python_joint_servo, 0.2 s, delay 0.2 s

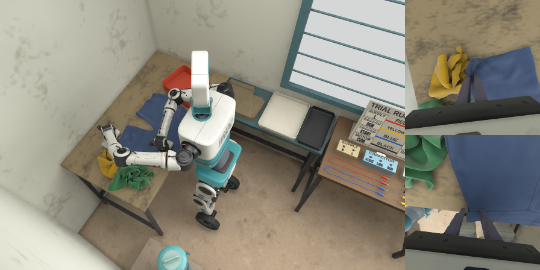R joints 73 -14 -102 88 80 -83 104, 253 130 833, -9 -5 -99, 0 -100 5, 46. L joints 93 28 -118 65 -80 61 36, 611 229 869, 14 0 -99, -1 -100 0, 10. Torso joints 404. Base. Camera -401 779 2596, 27 -44 -85, -89 -46 -4
right.servo_j([1.278, -0.244, -1.784, 1.531, 1.390, -1.455, 1.818])
right.gripper.move(0.046)
left.servo_j([1.625, 0.481, -2.054, 1.132, -1.404, 1.068, 0.621])
left.gripper.move(0.010)
torso.move(0.404)
base.move(0.000, 0.000, 0.000)

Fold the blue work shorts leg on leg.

right.servo_j([1.248, -0.245, -1.810, 1.506, 1.366, -1.429, 1.804])
left.servo_j([1.626, 0.481, -2.054, 1.133, -1.404, 1.068, 0.622])
left.gripper.move(0.006)
